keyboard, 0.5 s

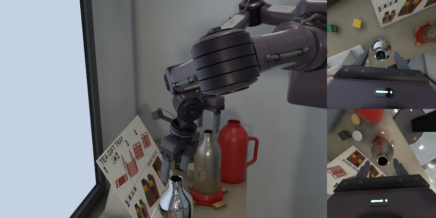R 152 471 1158, 0 100 0, 64 0 -76, 68. L 24 479 851, -16 98 14, 65 0 76, 75. Base. Camera 761, 0 33 94, 100 1 0

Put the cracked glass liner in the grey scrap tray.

R> d4 f24 s3 x8
